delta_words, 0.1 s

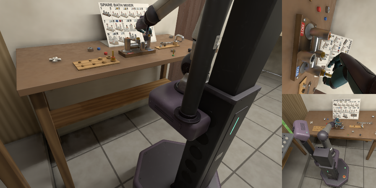R 42 182 999, 39 50 77, -89 0 45, 20, tips 15 22 125, 15 71 126, 6 44 74, -10 40 66, -21 39 60. Base. Camera 1151, 3 53 85, 100 -5 0

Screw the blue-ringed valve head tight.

R right 7 down 10 away 17 cw 2 open 1t500500500i500500500m500500500r500500500l500500500 B500500500
